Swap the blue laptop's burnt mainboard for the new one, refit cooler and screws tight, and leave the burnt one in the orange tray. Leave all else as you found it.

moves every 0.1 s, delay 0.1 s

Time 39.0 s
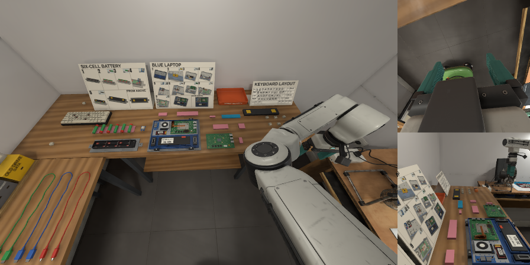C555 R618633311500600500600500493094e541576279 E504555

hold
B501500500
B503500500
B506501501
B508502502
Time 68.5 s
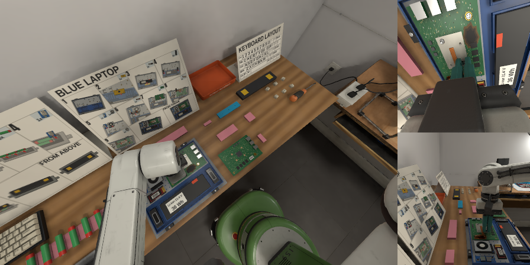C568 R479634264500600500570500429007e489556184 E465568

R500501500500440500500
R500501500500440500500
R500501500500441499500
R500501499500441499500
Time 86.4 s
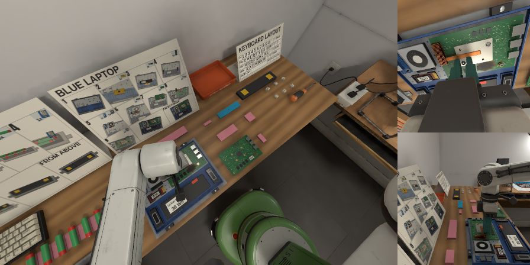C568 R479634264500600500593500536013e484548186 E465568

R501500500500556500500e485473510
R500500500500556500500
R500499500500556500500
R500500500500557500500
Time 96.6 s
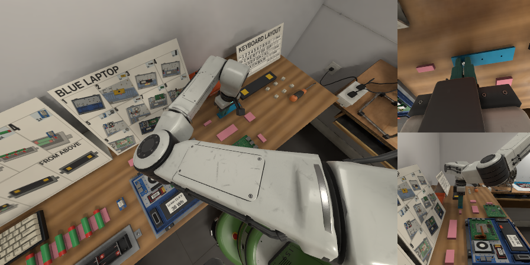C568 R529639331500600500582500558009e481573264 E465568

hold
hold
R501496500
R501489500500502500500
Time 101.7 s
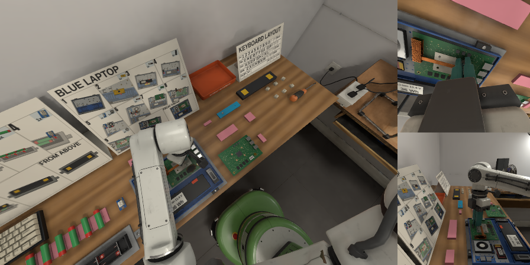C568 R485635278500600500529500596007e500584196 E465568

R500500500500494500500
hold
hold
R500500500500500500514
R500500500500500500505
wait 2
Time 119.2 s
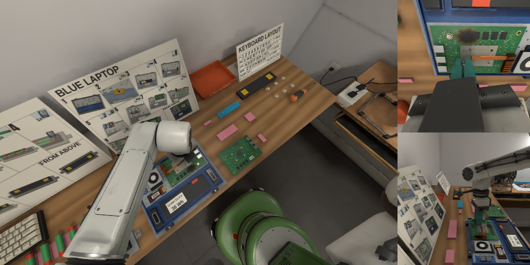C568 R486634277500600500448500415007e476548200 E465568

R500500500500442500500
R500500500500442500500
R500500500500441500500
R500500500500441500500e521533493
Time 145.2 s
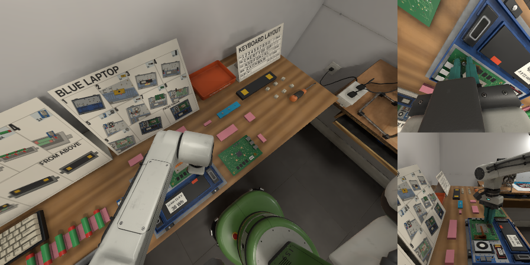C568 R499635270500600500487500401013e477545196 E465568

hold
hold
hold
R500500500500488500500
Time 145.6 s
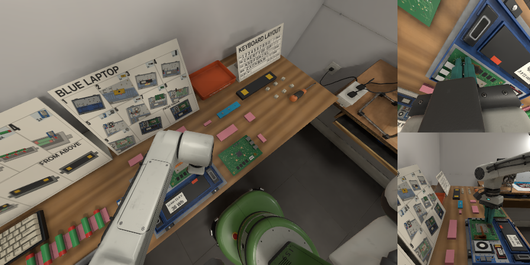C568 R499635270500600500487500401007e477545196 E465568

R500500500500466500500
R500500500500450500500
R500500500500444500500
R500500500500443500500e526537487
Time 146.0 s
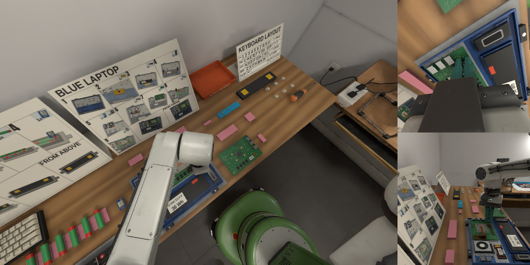C568 R499635270500600500546500411007e483555191 E465568

R500500500500442500500
R500500500500442500500
R500500500500443500500
R500500500500443500500
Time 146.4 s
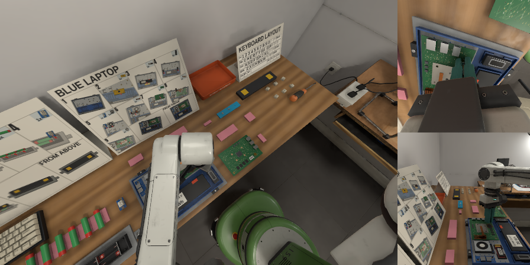C568 R499635270500600500596500473007e495570187 E465568

R500500500500443500500e535538499
R500500500500443500500
R500500500500443500500e527527503
R500500500500443500500e512512502
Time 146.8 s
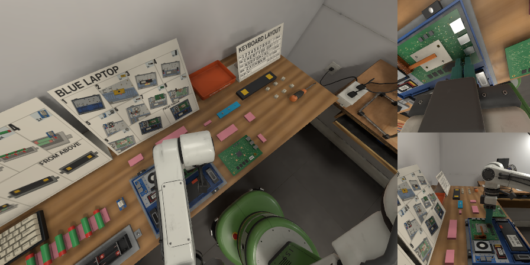C568 R499635270500600500585500552007e508584188 E465568

R500500500500443500500e503502500
R500500500500443500500e500499499
R500500500500443500500e499499499
R500500500500443500500e499500499
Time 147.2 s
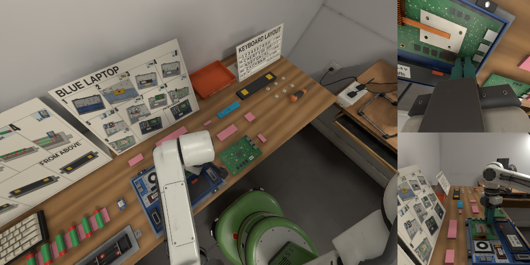C568 R499635270500600500521500598007e509585188 E465568

R500500500500442500500e499500499
R500500500500442500500e500499499
R500500500500443501500e500499500
R500500500500443501500e504504501
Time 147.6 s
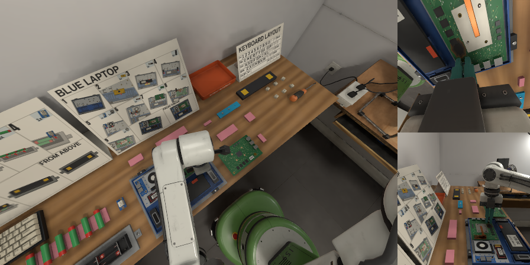C568 R499635270500600500443500582007e509585188 E465568

R500500500500443500500e510510502
R500500500500455500500
R500500500500476500500
hold
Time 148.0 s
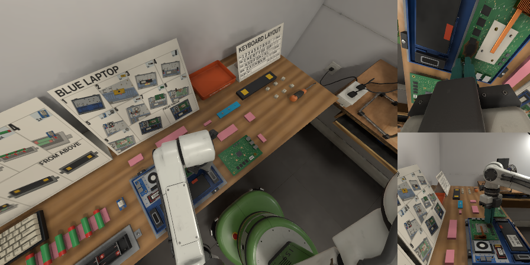C568 R499635270500600500406500534007e513589189 E465568

hold
hold
R500500500500501500514
R500500500500500500505
hold
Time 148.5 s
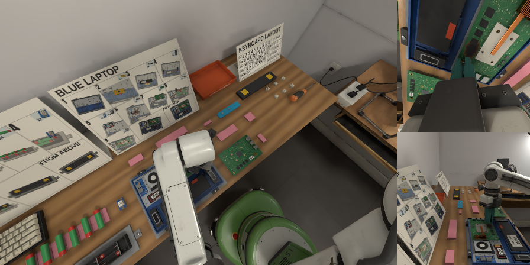C568 R499635270500600500406500534007e513589189 E465568

hold
hold
hold
R500499501500506500500
R500498500500515500500
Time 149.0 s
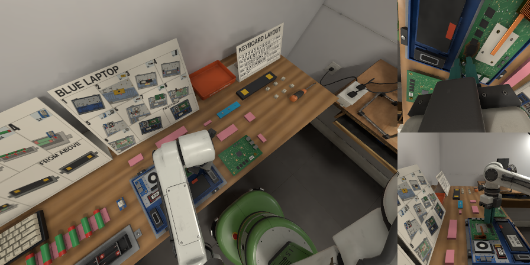C568 R499635270500600500406500534012e513589189 E465568

R500498500500522500500
R500497500500525500500e482482495
R500498500500531500500
R501499500500540500500
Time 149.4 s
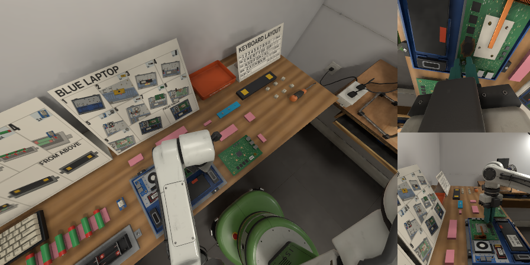C568 R499634270500600500421500562012e506582188 E465568

R501500500500548500500
R500499500500553500500
R500499500500555499500
R500499500500555499500e469463505
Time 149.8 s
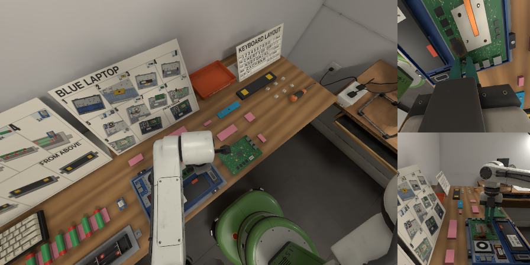C568 R499634270499600499479500598012e494569188 E465568

R500500500501555499500
R500500500501555500500
R500499500500555500500
R500499500500555500500
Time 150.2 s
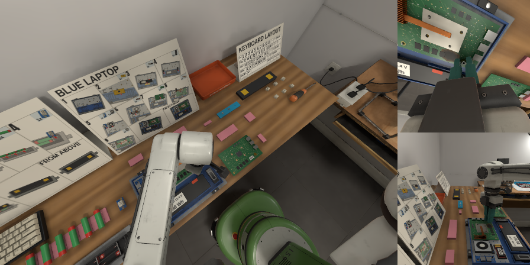C568 R499634270500600500555500584012e483555192 E465568

R500500500500555500500e478466517
R500500500500555500500
R500499500500555500500
R500499500500555500500e490481511
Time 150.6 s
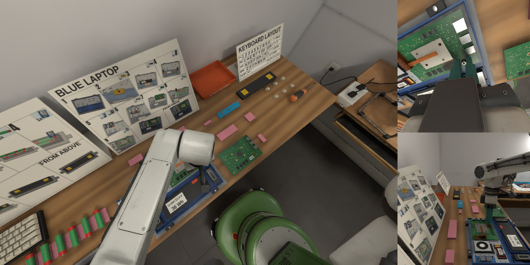C568 R499634270500600500598500520012e474541199 E465568

R500500500500555500500e498496503
R501500500500555500500e500500499
R500500499500555500500e500499501
R500499499500555500500e500498501
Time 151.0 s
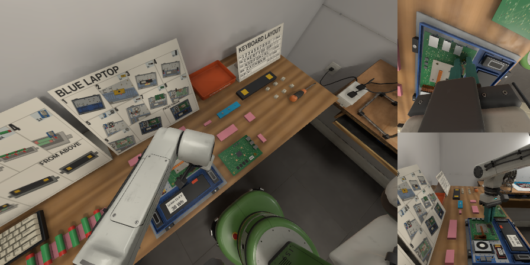C568 R500634270500600500583500445012e474539200 E465568

R500500500500555500500e500500500
R500500500500555500500e500500500
R500500500500555500500e499499502
R500499500500555500500e499498502
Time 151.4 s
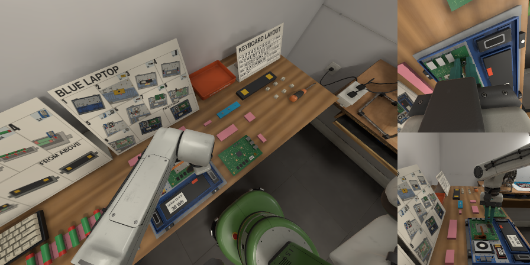C568 R499634270500600500520500402012e473539200 E465568

R501499500500555500500e501502499
R500499500500555500500e503505496
R500501500500549500500e500501500
R500501500500539500500e497495504
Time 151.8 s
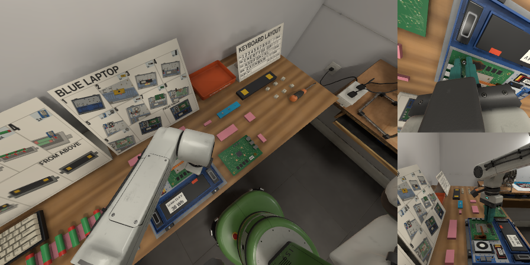C568 R499634270500600500445500416012e474540200 E465568

R500502500500531500500e500501501
R500502500500527500500e500501500
R500502500500521500500
hold
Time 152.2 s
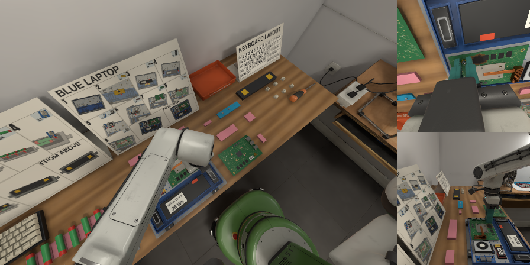C568 R499635270500600500415500448012e473539201 E465568

R500500500500503500500
hold
hold
R501499500500499500488
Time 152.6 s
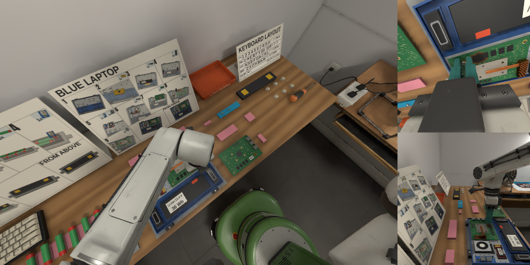C568 R499635270500600500412500453012e473538202 E465568

hold
hold
R500500500
hold
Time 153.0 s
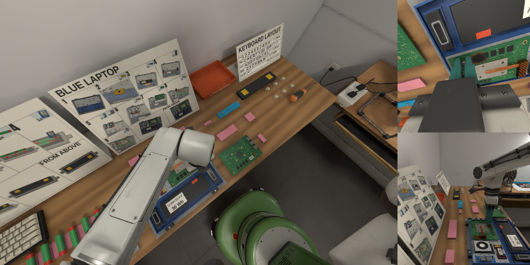C568 R499635270500600500412500452008e473538202 E465568

hold
R500500500500497500500
R500500500500477500500
R500500500500455500500
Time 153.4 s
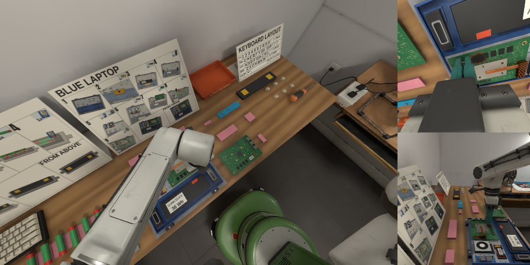C568 R499635270500600500419500442007e474540200 E465568

R500500500500444500500e520535478
R500500500500442500500
R500500500500441500500
R500500500500441500500e526536484
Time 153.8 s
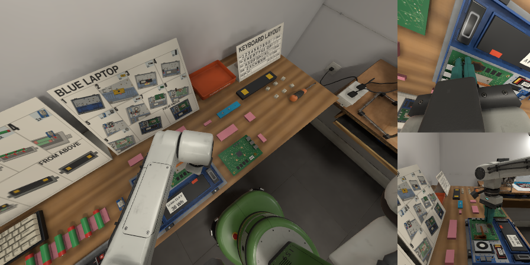C568 R499634270500600500487500401007e482554192 E465568

R500500500500442501500
R500500500500442501500
R500500500500441500500e531537492
R501500500501441500500
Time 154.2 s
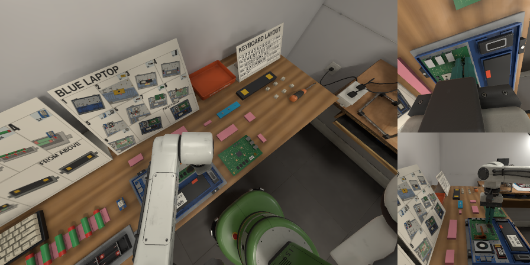C568 R499635270500600500565500424007e494569188 E465568

R501500500500442500500
R501500500500442500500e535537502
R500500500500442500500
R500500500500441500500e529529505
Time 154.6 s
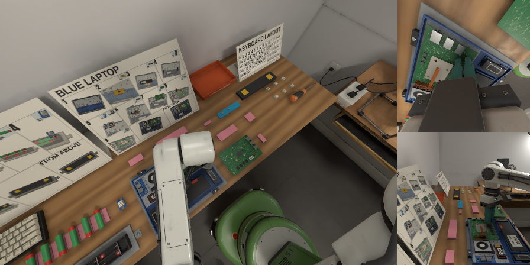C568 R499635270500600500600500497007e508584188 E465568

R500500500500441500500e512512503
R500500500501442500500e502502500
R500500500501442500500e500499499
R500500500500441500500e501501500
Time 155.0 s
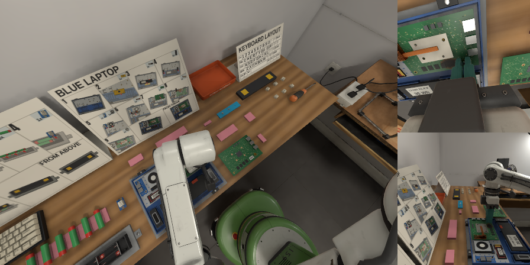C568 R500634270500600500569500572007e511587188 E465568

R500500500500441500500e501501501
R500500500500442500500e501501500
R500500500500442500500e501501500
R500500500500441500500e501501500
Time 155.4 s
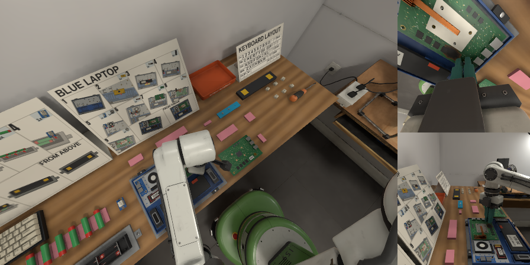C568 R500635270500600500493500600007e512588189 E465568

R500500500500441500500e501501500
R500500500500441500500e502502500
R500500500500441500500e503502500
R500500500500445500500e511510502
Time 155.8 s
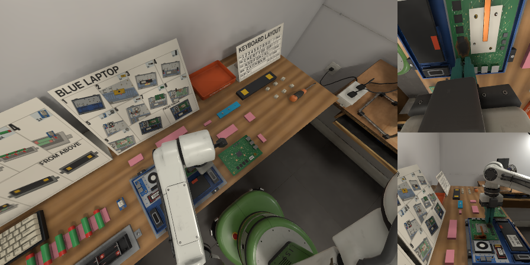C568 R500635270500600500421500561007e513589189 E465568

R500500500500465500500
R500500500500486500500
hold
hold
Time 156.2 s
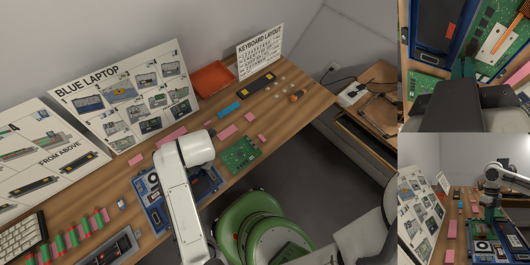C568 R500634270501600500406501534007e516592190 E465568

R500500500500500501514
R500500500500500501505
hold
hold
R500500500500502500500
